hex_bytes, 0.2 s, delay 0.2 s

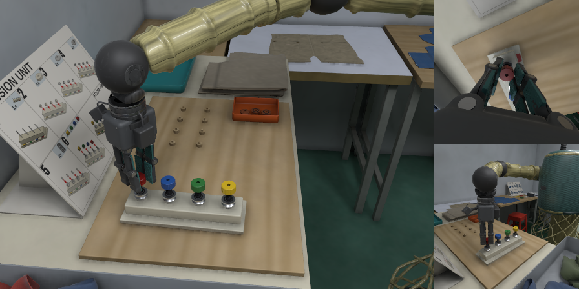R -157 518 623, 0 100 0, 68 0 73, 25. Base. Camera 1426, 0 58 81, 100 0 0

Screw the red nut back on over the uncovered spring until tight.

7EF8028008017FDCECD48800800800
